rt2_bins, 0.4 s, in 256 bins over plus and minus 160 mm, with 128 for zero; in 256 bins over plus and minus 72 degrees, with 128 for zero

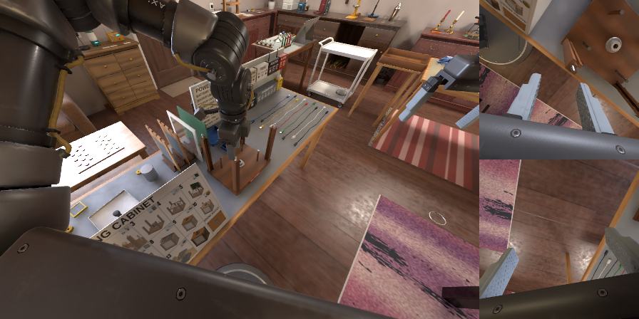R 520 -361 1233, 0 0 -100, 0 100 0, 110. L 462 104 1085, 0 -1 -100, 100 -8 0, 46. Base. Head 12 50. Camera 126 16 1454, 63 13 -77, 21 -98 0

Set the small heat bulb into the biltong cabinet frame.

0 128 128 128 128 128 128 0 150 205 105 128 128 140 149 128 128 128 128 128
